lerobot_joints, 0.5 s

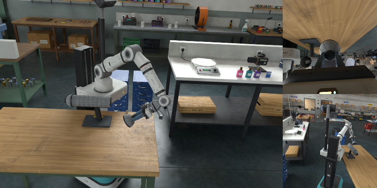R joints 12 50 84 -35 90 -31, 519 -231 168, -68 -44 -59, 54 -84 0, 32. Torso joints 613. Base. Camera 1144 -1205 948, -46 76 -47, 84 54 5
{"j1.pos": 12.4, "j2.pos": 50.3, "j3.pos": 83.6, "j4.pos": -35.0, "j5.pos": 90.1, "j6.pos": -30.6, "grip.pos": 29, "t1.pos": 613.2, "forward.pos": 0.0, "left.pos": 0.0, "turn_left.pos": 0.0}

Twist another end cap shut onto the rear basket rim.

{"j1.pos": 8.0, "j2.pos": 51.2, "j3.pos": 92.5, "j4.pos": -38.4, "j5.pos": 98.4, "j6.pos": -23.0, "grip.pos": 0, "t1.pos": 613.2, "forward.pos": 0.1, "left.pos": 0.0, "turn_left.pos": 0.0}
